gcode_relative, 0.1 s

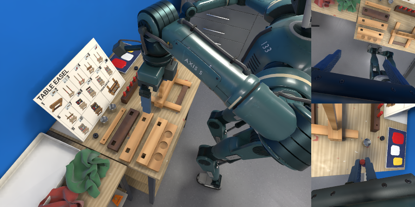R 535 -211 159, 30 37 -88, 88 23 40, 13. L 375 373 489, 0 0 -100, 0 -100 0, 110. Base. Camera 248 690 921, 21 -53 -82, -92 -39 1

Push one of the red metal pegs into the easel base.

T1 G91 G1 X-10.9 Y-3.6 Z-0.4 A-2.8 B-1.7 C2.4 S0.0
